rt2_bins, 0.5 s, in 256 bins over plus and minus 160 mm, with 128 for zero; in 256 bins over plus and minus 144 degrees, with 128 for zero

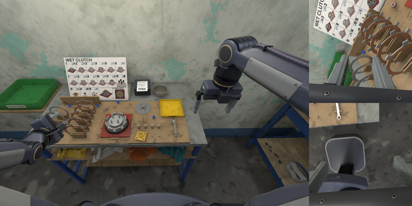R 389 -218 337, 0 0 -100, 0 -100 0, 110. L 445 423 219, 90 13 -42, -36 -33 -87, 39. Base. Camera 51 -1 723, 70 -1 -72, -1 -100 0

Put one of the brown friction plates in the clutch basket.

0 129 128 128 128 128 128 0 125 125 70 142 112 117 164 128 128 128
